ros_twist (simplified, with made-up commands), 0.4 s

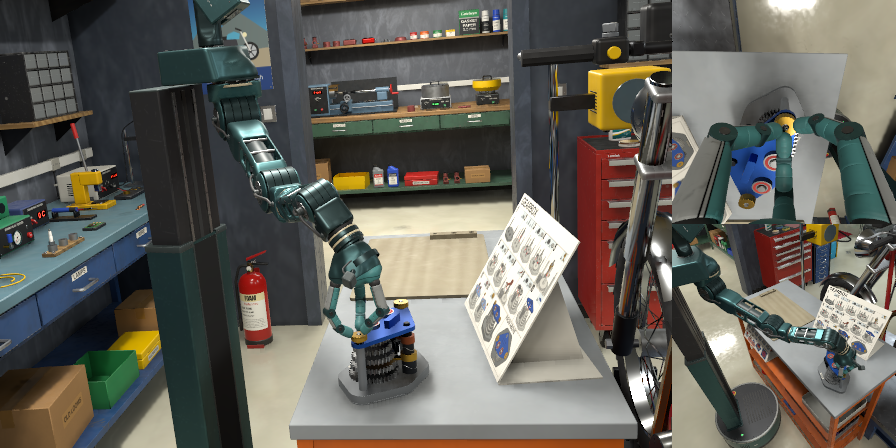R 533 -461 136, 0 -3 -100, -96 28 -1, 8, tips 0 -11 145, 18 11 148, -3 2 142. Base. Camera 973 -1594 633, -37 90 -24, 93 36 -9

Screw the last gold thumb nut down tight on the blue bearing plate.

twist: {linear: {x: -0.001, y: 0.000, z: -0.003}, angular: {x: 0.02, y: 0.00, z: -0.64}}
gripper: {position: 0.000}
thumb: {thumb_x: 0.000, thumb_y: 0.000, thumb_z: 0.000}
index: {index_x: 0.003, index_y: 0.001, index_z: 0.002}
middle: {middle_x: 0.000, middle_y: 0.000, middle_z: 0.000}
cmd_vel: {linear: {x: 0.000, y: 0.000}, angular: {z: 0.000}}
